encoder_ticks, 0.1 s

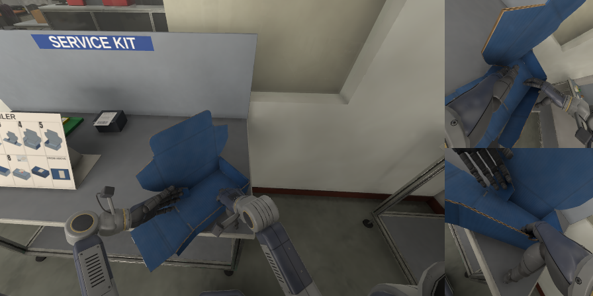R joints 6 -1 -32 114 0 -73 -1, 400 -35 865, 4 1 -100, 89 45 5, 96, tips 15 -12 123, 21 105 124, 4 106 126, -13 107 122, -28 103 103. L joints 66 -4 -35 108 64 -102 24, 364 119 949, -19 -96 -22, -91 8 42, 29, tips 55 -104 74, 27 -143 96, 5 -152 103, -17 -145 97, -39 -121 88. Torso joints 611. Base. Camera 110 -4 1475, 71 -3 -70, -5 -100 0
2119,2033,1682,3343,2043,1216,2034,96,15,-12,123,21,105,124,4,106,126,-13,107,122,-28,103,103,2794,2002,1655,3277,2779,893,2318,29,55,-104,74,27,-143,96,5,-152,103,-17,-145,97,-39,-121,88,611,0,0,2048

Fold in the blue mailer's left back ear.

2118,2050,1680,3319,2052,1193,2041,96,15,-12,123,21,105,124,3,108,127,-13,107,122,-28,104,102,2791,2009,1651,3272,2780,900,2321,30,55,-104,74,27,-144,97,4,-154,102,-18,-145,97,-40,-123,85,610,0,0,2048
